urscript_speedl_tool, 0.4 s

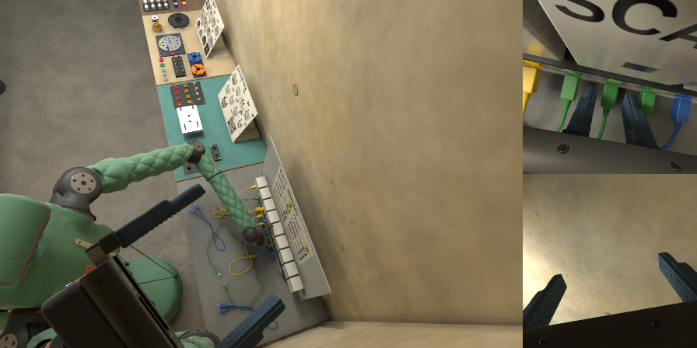R -2 252 50, 76 0 65, 60 36 -71, 110. L 183 1567 400, 45 88 14, 30 0 -95, 31. Base. Camera 2463, 9 89 45, 100 -10 0

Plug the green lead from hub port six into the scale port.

speedl(in_tool([0.000, 0.001, 0.002, 0.00, 0.00, 0.00]), a=5) # right
rq_move(0) # right
speedl(in_tool([0.001, -0.001, -0.046, 0.00, 0.00, 0.00]), a=5) # left
rq_move(184) # left
set_base([0.000, 0.000, 0.000])
